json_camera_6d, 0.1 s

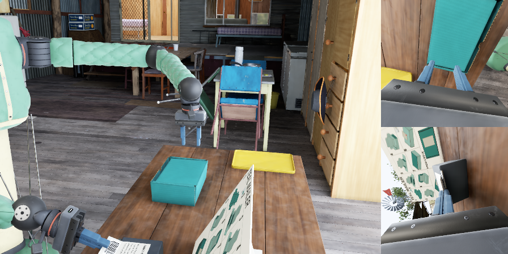R -218 296 902, 93 38 -2, -35 88 33, 0. L 2 58 1384, 1 95 30, -98 -4 19, 48. Base. Camera 646, 1 -95 -30
{"right": {"position": [-0.218, 0.296, 0.902], "rotation": [-0.146, 0.296, -0.944, -0.350, 0.877, 0.329], "gripper": 0.000}, "left": {"position": [0.002, 0.058, 1.384], "rotation": [-0.194, 0.294, -0.936, -0.981, -0.044, 0.189], "gripper": 0.048}, "base": [0.000, 0.000, 0.000]}

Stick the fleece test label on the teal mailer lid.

{"right": {"position": [-0.219, 0.298, 0.902], "rotation": [-0.147, 0.297, -0.944, -0.354, 0.875, 0.330], "gripper": 0.000}, "left": {"position": [0.002, 0.058, 1.383], "rotation": [-0.194, 0.294, -0.936, -0.981, -0.043, 0.189], "gripper": 0.048}, "base": [0.000, 0.000, 0.000]}
